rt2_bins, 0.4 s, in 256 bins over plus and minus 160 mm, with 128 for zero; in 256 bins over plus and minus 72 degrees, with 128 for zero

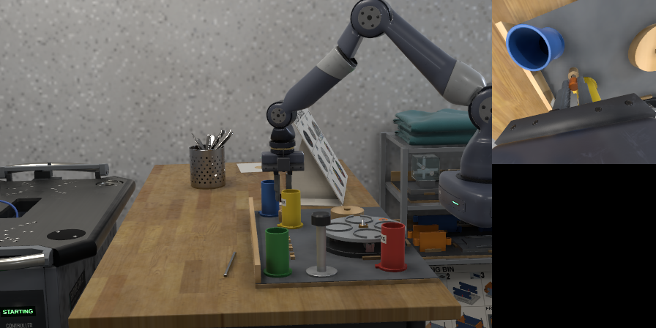R 554 -186 81, 0 0 -100, -100 4 0, 17. Base. Camera 752 1704 534, -5 -98 -19, -100 6 -3

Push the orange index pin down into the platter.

0 116 129 150 128 128 128 233 128 128 128
